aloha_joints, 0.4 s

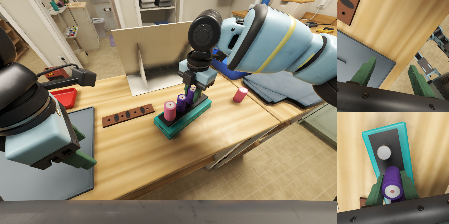R joints 130 24 -87 92 97 -96 -63, 529 -87 91, 0 0 -100, -75 -66 0, 31. L joints 152 51 -89 141 -60 91 41, 306 184 146, 0 0 -100, -75 -66 0, 66. Torso joints 328. Base. Head 0 51. Camera 216 0 383, 63 0 -77, 0 -100 0
[2.648, 0.886, -1.553, 2.453, -1.045, 1.583, 0.724, 0.60, 2.269, 0.422, -1.515, 1.613, 1.694, -1.673, -1.094, 0.29, 0.328, 0.000, 0.000, 0.000, 0.000, 0.885]

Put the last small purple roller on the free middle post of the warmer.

[2.646, 0.887, -1.554, 2.454, -1.047, 1.582, 0.724, 0.60, 2.268, 0.424, -1.528, 1.617, 1.692, -1.659, -1.094, 0.23, 0.328, 0.000, 0.000, 0.000, 0.000, 0.884]
